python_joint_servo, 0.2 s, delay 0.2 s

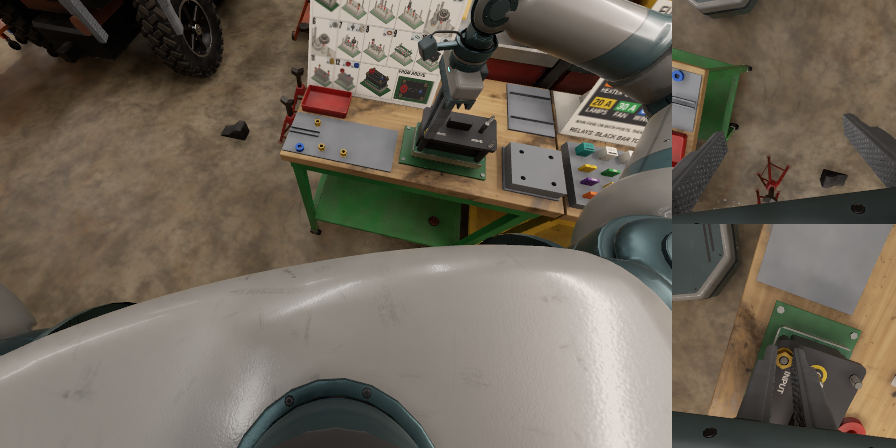R joints 75 61 -71 125 88 -99 166, 486 -318 112, 0 0 -100, 98 -22 0, 16. L joints 108 39 -90 85 -77 102 -133, 657 267 294, 0 0 -100, 0 100 0, 128. Torso joints 681. Head -10 69. Camera 110 -10 554, 35 -6 -93, -17 -98 0
right.servo_j([1.312, 1.063, -1.236, 2.182, 1.528, -1.726, 2.889])
right.gripper.move(0.016)
left.servo_j([1.876, 0.686, -1.567, 1.483, -1.351, 1.786, -2.320])
left.gripper.move(0.128)
torso.move(0.681)
head.move(-0.176, 1.201)

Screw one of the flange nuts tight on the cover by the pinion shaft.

right.servo_j([1.312, 1.065, -1.236, 2.185, 1.530, -1.726, 2.897])
right.gripper.move(0.031)
left.servo_j([1.877, 0.686, -1.567, 1.483, -1.351, 1.786, -2.320])
